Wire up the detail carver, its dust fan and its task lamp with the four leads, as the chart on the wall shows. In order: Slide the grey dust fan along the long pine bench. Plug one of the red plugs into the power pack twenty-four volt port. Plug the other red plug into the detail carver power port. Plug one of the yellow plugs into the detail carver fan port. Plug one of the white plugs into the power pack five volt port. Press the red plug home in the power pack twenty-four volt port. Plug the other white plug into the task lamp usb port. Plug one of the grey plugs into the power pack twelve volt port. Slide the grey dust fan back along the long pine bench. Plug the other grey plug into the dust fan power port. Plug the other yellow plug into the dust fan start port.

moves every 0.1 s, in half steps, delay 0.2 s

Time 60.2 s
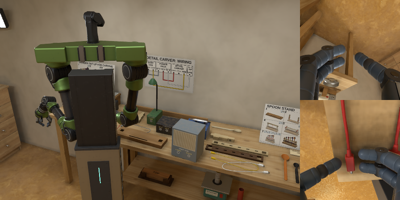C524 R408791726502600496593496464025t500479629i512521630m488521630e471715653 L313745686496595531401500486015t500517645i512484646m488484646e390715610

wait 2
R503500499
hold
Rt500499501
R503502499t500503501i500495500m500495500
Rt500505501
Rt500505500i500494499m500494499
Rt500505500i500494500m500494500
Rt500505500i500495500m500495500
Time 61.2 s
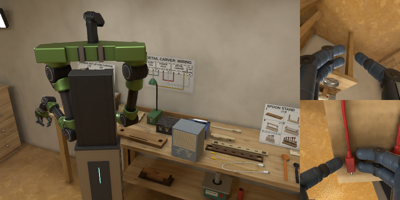C524 R408791726502600496593497464017t500483629i512516631m488516631e471715653 L313745686496595531401500486015t500517645i512484646m488484646e390715610

Rt500505500i500495500m500495500
Rt500500501i500495500m500499500
Rt500501499i500498499m500498499
Rt500505497i500496497m500495497
R501502498t500510494i500494495m500492495
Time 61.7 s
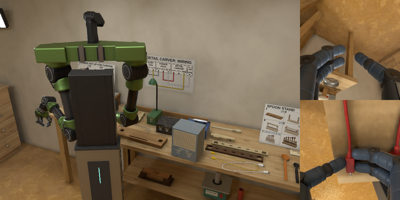C524 R408791726502600496593497464009t500486629i512511631m488513631e471715653 L313745686496595531401500486015t500517645i512484646m488484646e390715610

Rt500511494i500493496m500492496
Rt500507496i500495497m500494497
Rt500506497i500495498
hold
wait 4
R503500499
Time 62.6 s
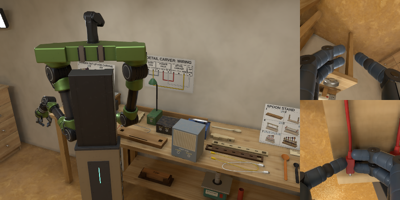C524 R408791726502600496593497464006t500488628i512511630m488512630e471715653 L313745686496595531401500486015t500517645i512484646m488484646e390715610

hold
R503502499
hold
Rt500507496
Rt500508496i500494497m500493497
Rt500509495i500493496m500492496
R503498499
R501494498
R501488498
R501480498
R501476498
R503472499
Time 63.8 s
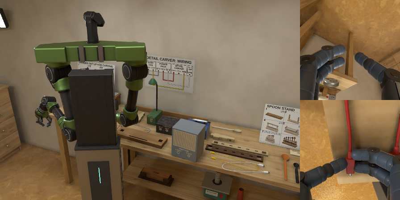C524 R408791726502600496593496464006t500488628i512510630m488512630e471715653 L313745686496595531401500486015t500517645i512484646m488484646e390715610

R503468499
R501464498
R501468498
hold
hold
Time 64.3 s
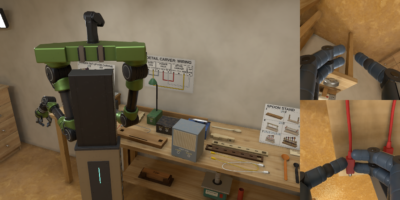C524 R408785726502600496593497464006t500488628i512510630m488512630e472716651 L313745686496595531401500486015t500517645i512484646m488484646e390715610

hold
hold
R505486498502494501500t500511493i500491495m500490495
R512472498502484501500t500513491i500489494m500488493
R522452499504472502500
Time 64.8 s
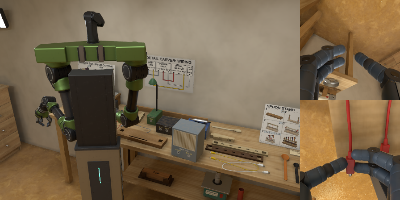C524 R408783726502600496594497465006t500488628i512510630m488512630e472716651 L313745686496595531401500486015t500517645i512484646m488484646e390715610

R531442498506462502500
R538442497506456502500t500513492
R545450496506452502500
R547460497504450502500
R549470497503450499500
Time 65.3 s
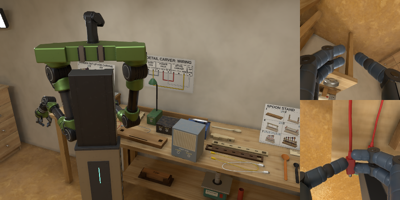C524 R413774726501600500599499485005t500489627i512510630m488512630e474716650 L313745686496595531401500486015t500517645i512484646m488484646e390715610

R554478497502452496500
R559482495501452494500
R563482495502452494500
R566486494503452493500
R568488495505452493500
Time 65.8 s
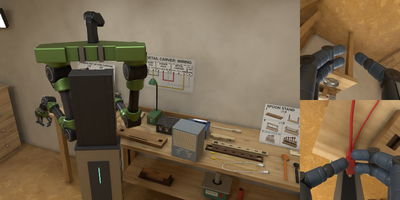C524 R425768726503600503597497523005t500489627i512510630m488512630e477716650 L313745686496595531401500486015t500517645i512484646m488484646e390715610

R570488493505452493500
R571490492509452493500
R572494490514454493500
R568496490521458492500
R566498489526462490500
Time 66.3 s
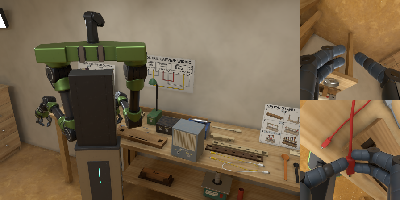C524 R438766725505600509586492551005t500489627i512510630m488512630e479717649 L313745686496595531401500486015t500517645i512484646m488484646e390715610

R564500488530466487500
R562502488531468485500
R559502489531466483500
R559502491531466483500
R559502491530464480500
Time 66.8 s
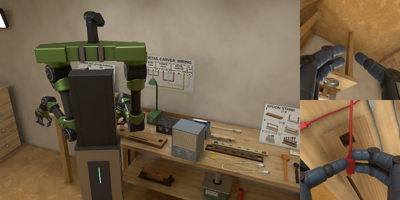C524 R451766723508596528569474568005t500489627i512510630m488512630e483718639 L313745686496595531401500486015t500517645i512484646m488484646e390715610

R559500489528464480500
R560500487527464479500
R563498486525464478500
R565498487520462478500
R568498484518460479500
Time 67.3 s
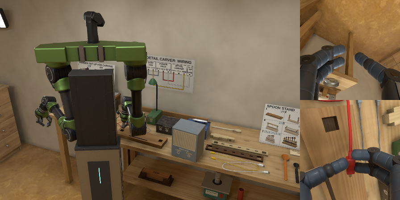C524 R464767721510586551543450575005t500489627i512510630m488512630e487718624 L313745686496595531401500486015t500517645i512484646m488484646e390715610

R571498483512458481500
R574498480510456482500
R579498478505456483500
R580500476503456482500
R581500479502456481500
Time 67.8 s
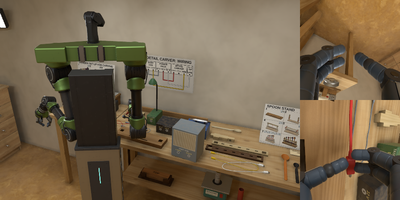C524 R477766719505580560516440578005t500489627i512510630m488512630e487717615 L314745686496595531401500486015t500517645i512484646m488484646e390715610

R579500480500454480500
R574500480495456481500
R570502480494456480500
R565502480490458478500
R562500483486460477500
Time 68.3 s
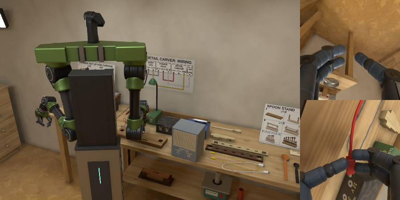C524 R494766714495580559481441578005t500489627i512510630m488512630e481716610 L314745686496595531401500486015t500517645i512484646m488484646e390715610

R557500483482462477500
R555500484480462476500
R552502486477464477500
R551504487475464478500
R549504488471466481500
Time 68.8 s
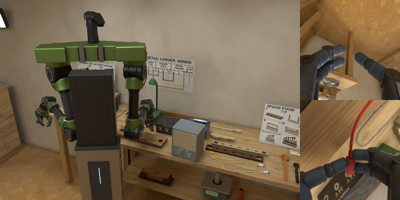C524 R506767711492588547451455575005t500489627i512510630m488512630e480716614 L314745686496595531401500486015t500517645i512484646m488484646e390715610

R549504487469468482500
R548504486465468485500
R547506488466468488500
R549508487467466490500
R552512486471462492500
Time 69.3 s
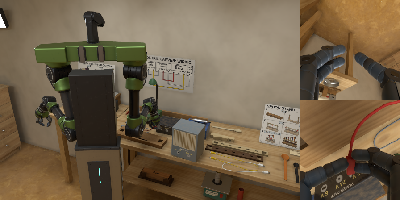C524 R515768708494596526430477568005t500489627i512510630m488512630e482718623 L314745686496595531401500486015t500517645i512484646m488484646e390715610

R554518486476458494500
R554524486482456497500
R550528485488454497500
R546530485493454497500
R536526487496460498500
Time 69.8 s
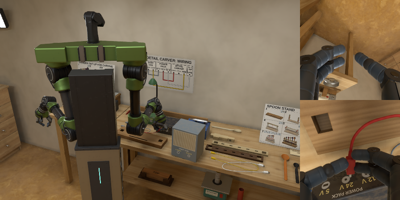C524 R526772705492599508413490548005t500489627i512510630m488512630e483718629 L314745686496595531401500486015t500517645i512484646m488484646e390715610

R529520489499468497500
R517512492501480498500
hold
hold
hold
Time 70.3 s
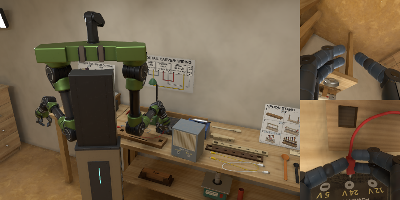C524 R531776703492600505405491529005t500489627i512510630m488512630e482718627 L314745686496595531401500486015t500517645i512484646m488484646e390715610

hold
R501504503499500497500
R503508508497500497500
R504512515495500496500
R507516518494500493500
R508518521494500493500
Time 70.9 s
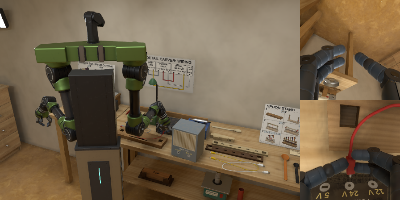C524 R532777704493600504404492529005t500489627i512510630m488512630e482718628 L314745686496595531401500486015t500517645i512484646m488484646e390715610

R509518524494500493500
R509516526494500493500
R510514528
R510512528497500497500
R512510527
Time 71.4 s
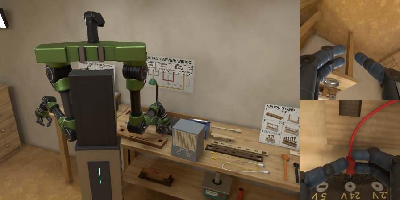C524 R533781709498600499404498529005t500489627i512510630m488512630e485718635 L314745686496595531401500486015t500517645i512484646m488484646e390715610

R509508524
R507504518
R504502511
hold
hold
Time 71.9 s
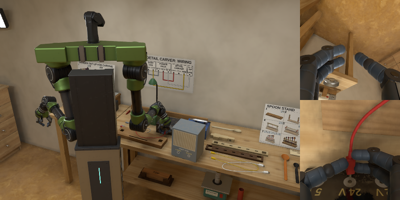C524 R535783714499600498404499529005t500489627i512510630m488512630e487718640 L314745686496595531401500486015t500517645i512484646m488484646e390715610

hold
R502498501
R503496503
R503496503
R503496503
hold
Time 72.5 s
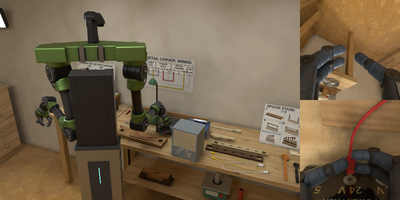C524 R536783715499600498404499529005t500489627i512510630m488512630e488718641 L314745686496595531401500486015t500517645i512484646m488484646e390715610

R502498501
hold
hold
R500498500
R501498503
R503498503
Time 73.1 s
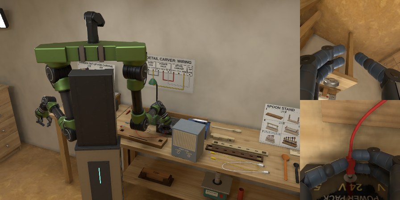C524 R536782716499600498404499529005t500489627i512510630m488512630e488718642 L314745686496595531401500486015t500517645i512484646m488484646e390715610

R503500503
R505500504
R505498504
R503498503
hold
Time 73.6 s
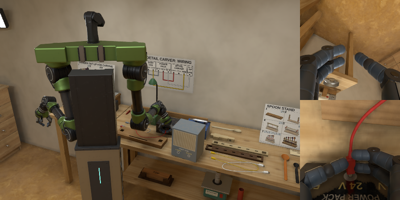C524 R537783717499600498404499529005t500489627i512510630m488512630e488718643 L314745686496595531401500486015t500517645i512484646m488484646e390715610

hold
R503498503
R504498506
R505498509
R504498511
R506498511
R506498511
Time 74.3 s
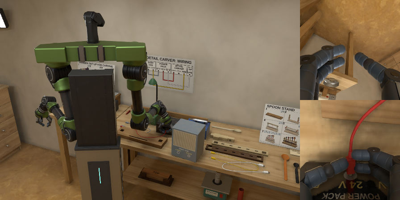C524 R537783717499600498404499529005t500489627i512511630m488512630e489718643 L313745686496595531401500486015t500517645i512484646m488484646e390715610

R508496512
R508496512
hold
hold
hold
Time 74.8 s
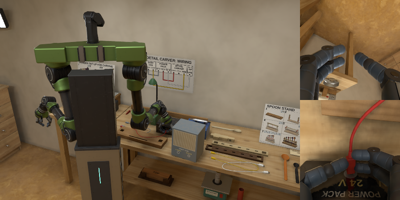C524 R537782718499600498404499529005t500490627i512511630m488512631e489718644 L313745686496595531401500486015t500517645i512484646m488484646e390715610

R504498506
hold
hold
R505498509
hold
R507496509
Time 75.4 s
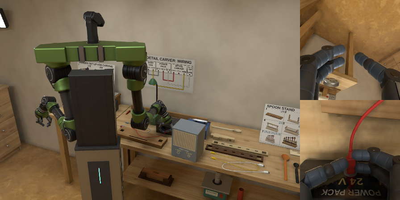C524 R538782718499600498404499529005t500490627i512511630m488512631e489717645 L313745686496595531401500486015t500517645i512484646m488484646e390715610

R506496511
hold
hold
R504496506
R504496502
R503496499
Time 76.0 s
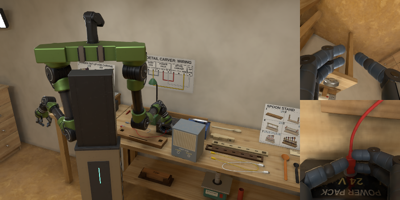C524 R538782718499600498404499529005t500490627i512511630m488512631e489717645 L313745686496595531401500486015t500517645i512484646m488484646e390715610

R502498496
R500498496
R499498493
hold
hold
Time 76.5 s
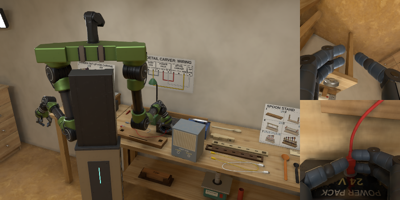C524 R537782718499600499404499529005t500490627i512511630m488512631e489718644 L314745686496595531401500486015t500517645i512484646m488484646e390715610

hold
R500498496t500510494i500491495m500489494
R501498498t500501498i500499498m500497497
Rt500491502i500508500m500506499
Rt500488503i500511501m500509500
Rt500488503i500511501m500509500
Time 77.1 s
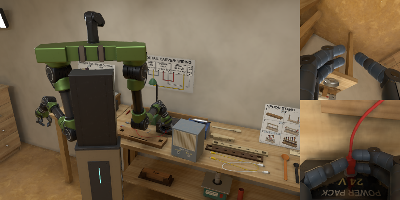C524 R538782718499600498404499529009t500487627i512513630m488514630e489718644 L314745686496595531401500486015t500517645i512484646m488484646e390715610

Rt500494501i500506500
Ri500502500m500502500
hold
hold
hold
hold
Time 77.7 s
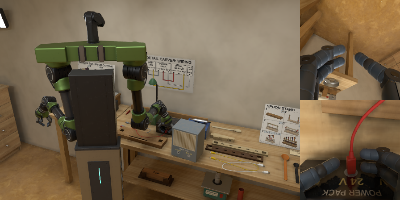C524 R538782718499600498404499529029t500476629i512522631m488522630e489718644 L314745686496595531401500486015t500517645i512484646m488484646e390715610

hold
R498482495
R495462491500498500500
R485434485500488500500
R471414481500478500500
R451408481503466499500
R433414484503460499500
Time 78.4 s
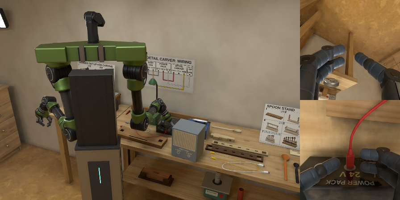C524 R536774717499600499403499524029t500476629i512522631m488522630e488718641 L314745686496595531401500486015t500517645i512484646m488484646e390715610

R427434492502456501500
R429452502500454500500
R437470510500454500500
R439478511500454500500
R441482511502454501500
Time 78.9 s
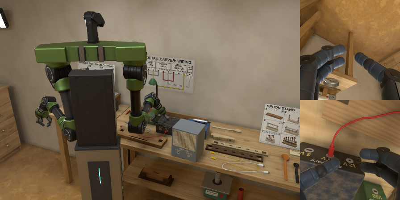C524 R522761716500600499400500494029t500476629i512522631m488522630e484718632 L314745686496595531401500486015t500517645i512484646m488484646e390715610

R442482512501452503500
R442484512499452502500
R442484514500452500500
R441486516500454500500
R443488517502454501500
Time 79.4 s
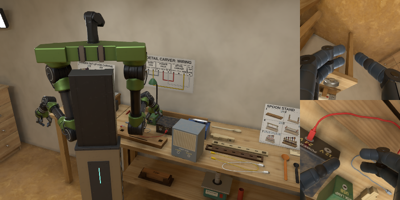C524 R511758719500600499407500462029t500476629i512522631m488522630e484718628 L314745686496595531401500486015t500517645i512484646m488484646e390715610

R443492517502454501500
R443494515502454501500
R442496514500452500500
R444496513499454502500
R451496512499460502500
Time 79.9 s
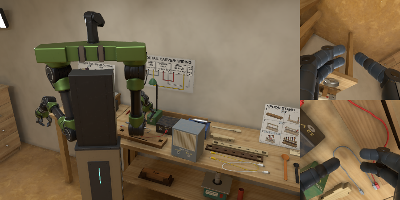C524 R499756723501600499424500435029t500476629i512522631m488522630e484718626 L314745686496595531401500486015t500517645i512484646m488484646e390715610

R462498507501470503500
R476498505502480501500
hold
hold
hold
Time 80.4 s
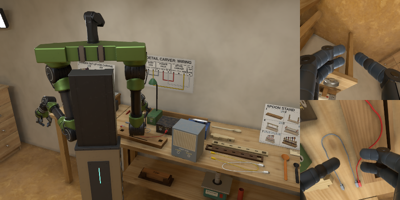C524 R492756725501600499439500421029t500476629i512522631m488522630e485718626 L314745686496595531401500486015t500517645i512484646m488484646e390715610

hold
R493506497499508502500
R485514495499516502500
R472526494499530502500
R462536492499538502500
R457546492499546502500
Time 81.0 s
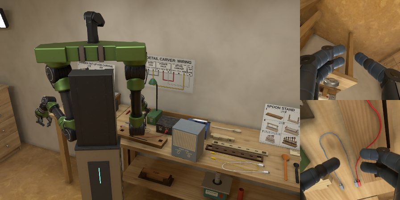C524 R490758725500600499434499425029t500476629i512522631m488522630e485718627 L314745686496595531401500486015t500517645i512484646m488484646e390715610

R459550493499548502500
R464552493499548502500
R468554493499548502500
R475554493499546502500
R479556493497542503500
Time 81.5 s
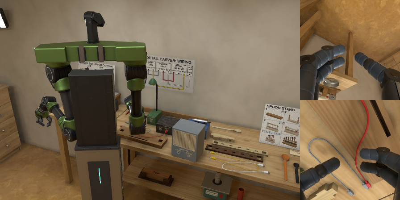C524 R482768723498600499413498450029t500476629i512522631m488522630e485718630 L313745686496595531401500486015t500517645i512484646m488484646e390715610

R483558495497530501500t500503499i500498499m500498499
R485560495499516502500t500502500i500498500m500498500
R489554495t500504498i500497499m500497499
R493542497t500501501i500499501m500499501
R497526497t500503499i500498499m500498499
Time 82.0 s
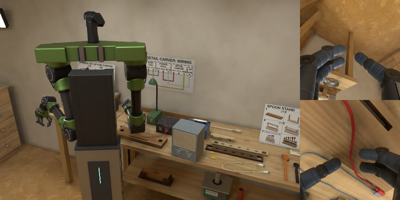C524 R478780723497600498405496468024t500479629i512520630m488520630e484718634 L313745686496595531401500486015t500517645i512484646m488484646e390715610

Rt500499501i500500501m500500501
hold
R501500498
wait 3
Rt500498501
R503500499
hold
hold
Rt500504501i500494500m500495500
hold
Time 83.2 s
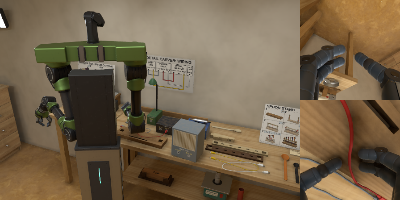C524 R478783723496600499405496468024t500479629i512520631m488520631e484718634 L313745686496595531401500486015t500517645i512484646m488484646e390715610

Rt500505500i500494499m500495499
Rt500505500i500494500m500495500
Rt500505500i500495500m500495500
Rt500505500i500495500m500495500
Rt500505501i500494500m500495500
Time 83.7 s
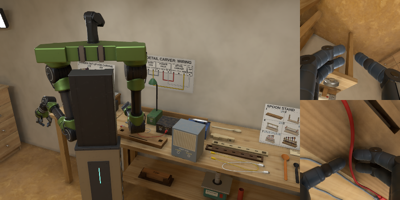C524 R478783723496600499405496468008t500487629i512511631m488513631e484718634 L314745686496595531401500486015t500517645i512484646m488484646e390715610

Rt500505501i500495500m500495500
Rt500505501i500495500m500495500
Rt500505500i500494500m500494500
Rt500501499i500494499m500494499
Rt500503498i500497498m500497498
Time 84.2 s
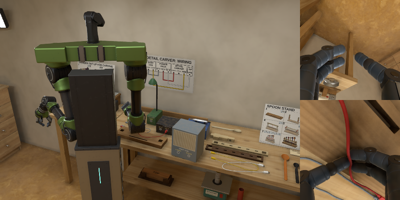C524 R478783723496600499405496468000t500492631i512506632m488508632e484718634 L314745686496595531401500486015t500517645i512484646m488484646e390715610

Rt500506497i500496497m500495497
Rt500509495i500495496m500494496
Rt500509495i500494496m500493496
hold
hold
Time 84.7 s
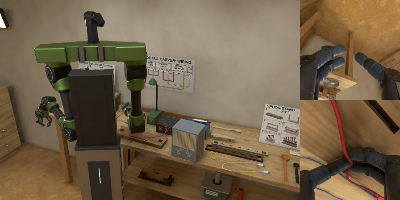C524 R478783723496600499405496468000t500494629i512503630m488506631e484718634 L314745686496595531401500486015t500517645i512484646m488484646e390715610

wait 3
R500490500
R498478499
R495460502
R493448501502498501500
R490440502506486502500
R489436500510474502500
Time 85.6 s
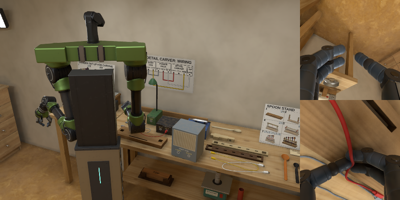C524 R477780723496600499405496468000t500494629i512502630m488506631e484718634 L314745686496595531401500486015t500517645i512484646m488484646e390715610

R488434502514464504500
R487436499516462503500
R489436500517460505500
R491438496515460505500
R495438491512456503500
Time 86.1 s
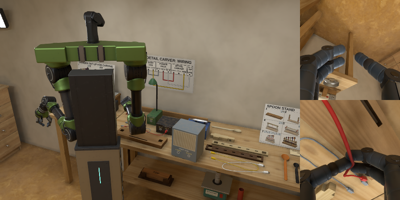C524 R475767724494600505413498450000t500494629i512502630m488506631e486718628 L313745686496595531401500486015t500517645i512484646m488484646e390715610

R500438485506456501500
R506440476502454501500
R510442472502454501500
R513450471502460501500
R512460472502468501500
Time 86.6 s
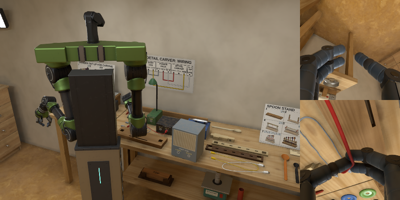C524 R474755722490599509433500426000t500495629i512502630m488506631e487717620 L314745686496595531401500486015t500517645i512484646m488484646e390715610

R508474482500480500500
hold
hold
hold
hold
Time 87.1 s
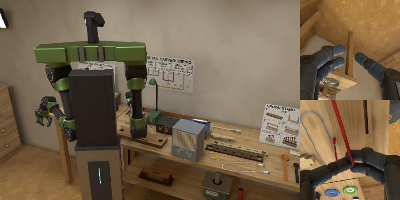C524 R476748718488599507447500415000t500495629i512502630m488506631e487717617 L314745686496595531401500486015t500517645i512484646m488484646e390715610

hold
hold
hold
hold
hold
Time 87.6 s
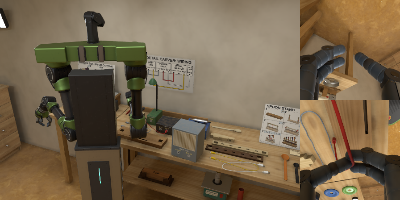C524 R476748718488599507447500415000t500495629i512502630m488506631e487717617 L314745686496595531401500486015t500517645i512484646m488484646e390715610

R501484498
R499468497
R495448496
R489438495
R483446495500498500500
